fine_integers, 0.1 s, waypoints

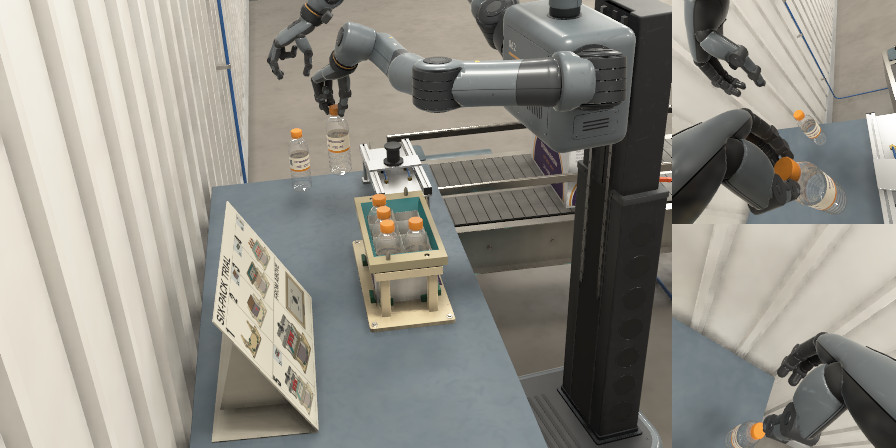R 541 -464 1161, 0 0 -100, 97 -26 0, 48, tips 17 14 123, 27 79 124, 6 79 124, -13 40 67. L 471 -318 1106, 0 -1 -100, -47 88 -1, 21, tips 16 -27 123, 25 -65 125, 6 -63 125, -13 -42 57. Base. Camera 864 1547 1877, -17 -85 -50, -97 24 -8
54069,-46442,116107,24883,19138,-11,4817,1652,1449,12331,2650,7929,12443,560,7903,12444,-1311,4023,6657,47149,-31798,110600,7561,-30491,216,2082,1637,-2695,12322,2517,-6529,12474,560,-6324,12452,-1350,-4222,5665,0,0,0

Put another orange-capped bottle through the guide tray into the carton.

54066,-46296,116135,24813,19188,-4,4843,1660,1451,12332,2640,7915,12441,560,8046,12417,-1315,4022,6667,45802,-27607,113647,8180,-30344,34,719,2008,-5620,11225,2418,-4847,11885,560,-4971,11842,-1324,-4092,5804,7,1,0
